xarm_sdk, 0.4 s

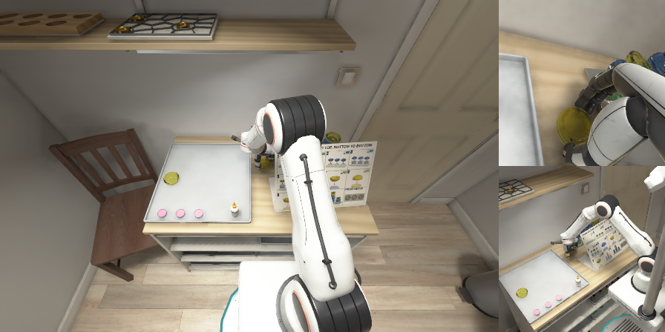R 710 74 22, 1 -1 -100, 76 -65 1, 65, tips 21 23 176, 34 110 178, 9 109 178, -14 57 88, -30 57 79. Base. Head 0 50. Camera 19 157 828, 64 0 -77, 0 -100 0
arm.set_servo_cartesian([710.1, 74.1, 21.8, 179.4, 0.2, 49.7])
arm.set_gripper_position(405)
arm.move_thumb(21.5, 22.9, 176.4)
arm.move_index(33.8, 109.9, 178.2)
arm.move_middle(8.8, 108.6, 177.8)
arm.move_ring(-13.8, 57.1, 87.6)
arm.move_little(-29.6, 57.1, 78.9)
base.move(0.0, 0.0, 0.0)
head.move(-0.1, 50.5)

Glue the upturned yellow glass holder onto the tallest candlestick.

arm.set_servo_cartesian([710.3, 74.7, 25.9, 179.4, 0.2, 49.8])
arm.set_gripper_position(314)
arm.move_thumb(22.3, 34.9, 175.3)
arm.move_index(33.4, 103.8, 177.7)
arm.move_middle(8.8, 102.8, 176.7)
arm.move_ring(-14.7, 58.8, 81.2)
arm.move_little(-30.2, 58.9, 73.9)
base.move(0.2, 0.0, 0.0)
